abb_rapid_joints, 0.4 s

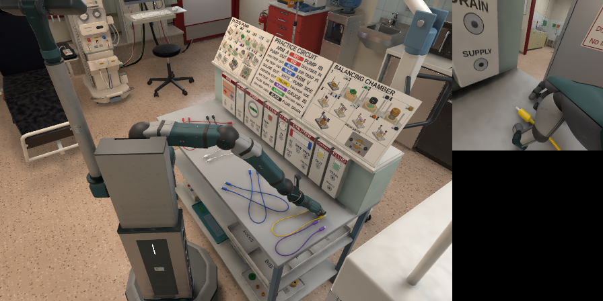R joints 99 80 60 -6 43, -24 -751 856, 36 -33 -87, -67 -74 0, 39, tips 16 9 115, 15 83 115, 6 44 74. Torso joints 771. Base. Camera -916 -303 1978, 77 -3 -64, -4 -100 0
MoveAbsJ [99.0,80.1,59.8,-5.8,42.9], vmax, fine, tool0;
g_MoveTo 39.4;
Set_thumb [16.4,9.2,114.9];
Set_index [14.8,83.4,115.0];
Set_middle [6.0,43.7,74.2];
Set_torso [771.5];
Set_base [0.0,0.0,0.0];

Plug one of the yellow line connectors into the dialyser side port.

MoveAbsJ [98.8,77.9,63.5,-7.2,42.7], vmax, fine, tool0;
g_MoveTo 17.7;
Set_thumb [16.7,23.6,105.8];
Set_index [16.8,68.6,107.6];
Set_middle [6.2,44.0,74.7];
